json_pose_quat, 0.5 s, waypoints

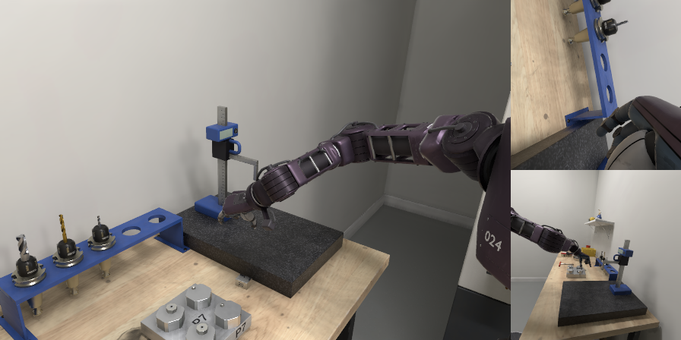R 453 -435 158, -12 -49 -86, 94 -33 6, 46, tips 12 -1 104, 13 79 105, 5 36 62, -8 34 55, -18 33 50. Camera 544 381 623, -15 -92 -36, -99 15 3
{"arm": {"position": [0.453, -0.435, 0.158], "rotation": [0.173, 0.791, 0.554, -0.194], "gripper": 0.046, "thumb": [0.012, -0.001, 0.104], "index": [0.013, 0.079, 0.105], "middle": [0.005, 0.036, 0.062], "ring": [-0.008, 0.034, 0.055], "little": [-0.018, 0.033, 0.050]}}

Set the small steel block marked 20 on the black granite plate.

{"arm": {"position": [0.451, -0.373, 0.081], "rotation": [0.078, 0.885, 0.425, -0.173], "gripper": 0.047, "index": [0.012, 0.080, 0.105]}}
